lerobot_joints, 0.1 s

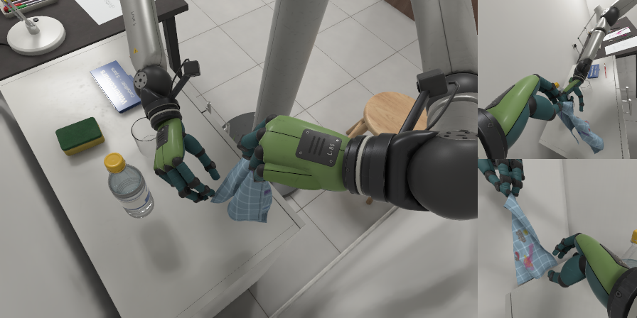R joints 73 -1 -103 56 27 11 101, 595 266 155, -18 80 -57, 81 45 37, 35, tips 15 22 124, 24 72 125, 6 72 125, -10 40 66, -21 39 60. L joints 49 49 -13 78 103 -94 -44, 560 342 317, 0 -37 -93, -44 83 -33, 0, tips 16 -45 121, 23 -54 124, 6 -55 124, -10 -43 56, -22 -42 51. Camera 749 451 684, -38 -31 -87, -71 70 6
{"right_j1.pos": 72.6, "right_j2.pos": -0.7, "right_j3.pos": -102.9, "right_j4.pos": 56.0, "right_j5.pos": 27.3, "right_j6.pos": 10.8, "right_j7.pos": 100.9, "right_grip.pos": 37, "right_thumb_x.pos": 15.1, "right_thumb_y.pos": 21.7, "right_thumb_z.pos": 124.0, "right_index_x.pos": 23.6, "right_index_y.pos": 71.7, "right_index_z.pos": 125.5, "right_middle_x.pos": 6.0, "right_middle_y.pos": 72.1, "right_middle_z.pos": 125.1, "right_ring_x.pos": -9.9, "right_ring_y.pos": 40.4, "right_ring_z.pos": 66.0, "right_little_x.pos": -21.3, "right_little_y.pos": 39.3, "right_little_z.pos": 59.7, "left_j1.pos": 48.7, "left_j2.pos": 48.9, "left_j3.pos": -12.6, "left_j4.pos": 77.7, "left_j5.pos": 103.1, "left_j6.pos": -93.8, "left_j7.pos": -43.8, "left_grip.pos": 0, "left_thumb_x.pos": 16.1, "left_thumb_y.pos": -44.9, "left_thumb_z.pos": 121.3, "left_index_x.pos": 23.3, "left_index_y.pos": -54.2, "left_index_z.pos": 123.8, "left_middle_x.pos": 5.8, "left_middle_y.pos": -54.5, "left_middle_z.pos": 123.7, "left_ring_x.pos": -9.9, "left_ring_y.pos": -43.0, "left_ring_z.pos": 55.9, "left_little_x.pos": -21.7, "left_little_y.pos": -41.6, "left_little_z.pos": 51.2}

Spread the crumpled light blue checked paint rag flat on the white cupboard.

{"right_j1.pos": 71.0, "right_j2.pos": -3.5, "right_j3.pos": -102.6, "right_j4.pos": 52.6, "right_j5.pos": 27.0, "right_j6.pos": 11.3, "right_j7.pos": 100.2, "right_grip.pos": 37, "right_thumb_x.pos": 15.2, "right_thumb_y.pos": 21.1, "right_thumb_z.pos": 124.2, "right_index_x.pos": 23.6, "right_index_y.pos": 71.9, "right_index_z.pos": 125.5, "right_middle_x.pos": 6.0, "right_middle_y.pos": 72.3, "right_middle_z.pos": 125.2, "right_ring_x.pos": -10.2, "right_ring_y.pos": 40.4, "right_ring_z.pos": 66.7, "right_little_x.pos": -20.6, "right_little_y.pos": 39.4, "right_little_z.pos": 59.2, "left_j1.pos": 48.7, "left_j2.pos": 48.9, "left_j3.pos": -12.6, "left_j4.pos": 77.8, "left_j5.pos": 103.1, "left_j6.pos": -93.8, "left_j7.pos": -43.7, "left_grip.pos": 0, "left_thumb_x.pos": 16.9, "left_thumb_y.pos": -49.1, "left_thumb_z.pos": 119.3, "left_index_x.pos": 22.3, "left_index_y.pos": -52.0, "left_index_z.pos": 122.9, "left_middle_x.pos": 5.5, "left_middle_y.pos": -51.6, "left_middle_z.pos": 121.9, "left_ring_x.pos": -10.1, "left_ring_y.pos": -43.2, "left_ring_z.pos": 55.7, "left_little_x.pos": -21.1, "left_little_y.pos": -40.7, "left_little_z.pos": 51.5}
